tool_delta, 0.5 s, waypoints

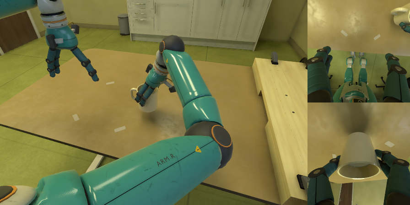R -33 416 553, -35 91 24, -56 0 -83, 71, tips 0 -45 145, 12 43 146, -12 42 146. L -260 279 492, 0 100 0, 96 0 -27, 126, tips 0 75 145, 12 -74 147, -12 -74 147. Camera 1239, -1 63 78, 100 2 0

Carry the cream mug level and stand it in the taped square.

R386511565497500493485t500536492i500468493m500469493 L500500500
